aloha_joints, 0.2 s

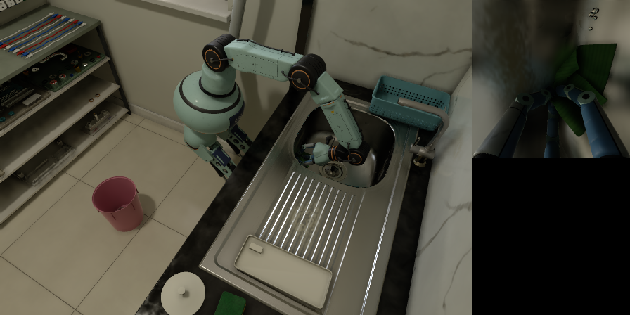R joints 9 65 64 -6 98 18, 370 -94 715, -85 1 -53, 48 -42 -77, 5, tips 0 -1 146, 10 11 147, -12 11 142. Torso joints 182. Base. Camera 543 -959 1714, -31 56 -77, 88 47 -1
[0.149, 1.130, 1.110, -0.100, 1.718, 0.319, 0.04, 0.000, -0.001, 0.146, 0.010, 0.011, 0.147, -0.012, 0.011, 0.142, 0.182, 0.000, 0.000, 0.000]

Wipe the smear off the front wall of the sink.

[0.163, 1.101, 1.136, -0.116, 1.724, 0.308, 0.10, 0.000, 0.023, 0.130, -0.019, -0.011, 0.123, 0.000, 0.000, 0.132, 0.182, 0.000, 0.000, 0.000]
